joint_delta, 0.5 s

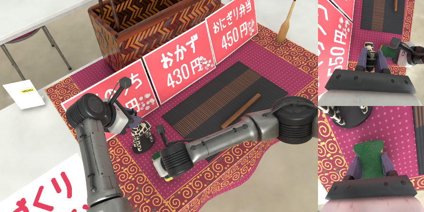R joints 69 -16 -87 58 45 -84 82, 557 196 729, 40 -5 -91, -11 -99 0, 50. L joints 74 32 -58 58 104 -87 -69, 674 222 880, -1 -64 -77, -100 1 0, 22. Torso joints 179. Camera 253 377 1509, 52 -31 -80, -60 -80 -8

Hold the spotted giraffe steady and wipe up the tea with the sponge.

R494599489661500466550499 L499501500501500501500499
